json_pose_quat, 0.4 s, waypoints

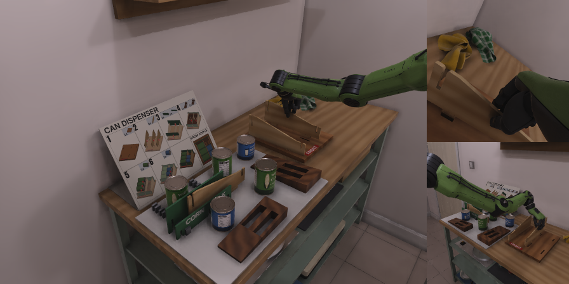R 389 -666 916, -5 -4 -100, -60 -80 6, 1, tips 15 39 124, 24 54 125, 5 55 125, -10 35 63. Base. Camera 534 628 1541, 13 -85 -52, -99 -14 -2
{"arm": {"position": [0.389, -0.666, 0.916], "rotation": [0.026, 0.949, -0.314, -0.019], "gripper": 0.001, "thumb": [0.015, 0.039, 0.124], "index": [0.024, 0.054, 0.125], "middle": [0.005, 0.055, 0.125], "ring": [-0.010, 0.035, 0.063]}, "base": [0.000, 0.000, 0.000]}

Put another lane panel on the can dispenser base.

{"arm": {"position": [0.389, -0.666, 0.907], "rotation": [0.025, 0.949, -0.314, -0.018], "gripper": 0.000, "thumb": [0.017, 0.058, 0.117], "index": [0.022, 0.045, 0.122], "middle": [0.005, 0.046, 0.121]}}
